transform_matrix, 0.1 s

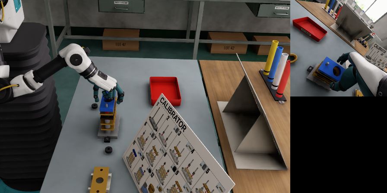R 450 -347 950, 0 0 -100, 99 -10 0, 71, tips 15 4 124, 24 90 126, 7 89 125, -10 40 66, -22 39 59. Base. Camera 498 -1347 1683, 8 81 -58, 100 -8 3
matrix: 0.102 0.995 0.003 0.450 0.995 -0.102 -0.001 -0.347 0.000 0.003 -1.000 0.950; gripper: 0.071; thumb: 0.015 0.004 0.124; index: 0.024 0.090 0.126; middle: 0.007 0.089 0.125; ring: -0.010 0.040 0.066; little: -0.022 0.039 0.059
base: 0.000 0.000 0.000

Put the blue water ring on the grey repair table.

gripper: 0.069; thumb: 0.015 0.007 0.124; index: 0.024 0.088 0.126; middle: 0.007 0.087 0.125
